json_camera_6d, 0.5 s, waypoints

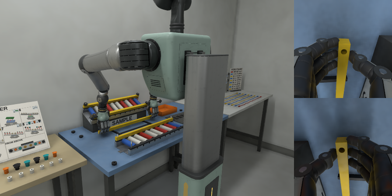R 39 148 1709, -9 94 32, 68 29 -67, 13, tips 0 -17 145, 23 15 146, 0 15 147, -23 14 147. L -310 224 1392, -9 94 32, -68 -29 67, 14, tips 0 16 144, 23 -15 147, 0 -15 146, -23 -15 146. Base. Camera 579, 0 -97 -23
{"right": {"position": [0.039, 0.148, 1.709], "rotation": [0.725, -0.161, 0.670, 0.684, 0.288, -0.670], "gripper": 0.013, "thumb": [0.000, -0.017, 0.145], "index": [0.023, 0.015, 0.146], "middle": [0.000, 0.015, 0.147], "ring": [-0.023, 0.014, 0.147]}, "left": {"position": [-0.310, 0.224, 1.392], "rotation": [-0.729, 0.157, -0.666, -0.679, -0.290, 0.674], "gripper": 0.014, "thumb": [0.000, 0.016, 0.144], "index": [0.023, -0.015, 0.147], "middle": [0.000, -0.015, 0.146], "ring": [-0.023, -0.015, 0.146]}, "base": [0.000, 0.000, 0.000]}

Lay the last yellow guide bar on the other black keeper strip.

{"right": {"position": [0.102, 0.090, 1.623], "rotation": [0.725, -0.159, 0.670, 0.684, 0.280, -0.674], "gripper": 0.000, "thumb": [0.000, -0.005, 0.140], "index": [0.023, 0.010, 0.145], "middle": [0.000, 0.008, 0.145], "ring": [-0.023, 0.006, 0.144]}, "left": {"position": [-0.245, 0.166, 1.303], "rotation": [-0.728, 0.159, -0.666, -0.681, -0.279, 0.677], "gripper": 0.000, "thumb": [0.000, 0.005, 0.140], "index": [0.023, -0.007, 0.144], "middle": [0.000, -0.010, 0.144], "ring": [-0.023, -0.010, 0.144]}, "base": [0.000, 0.000, 0.000]}
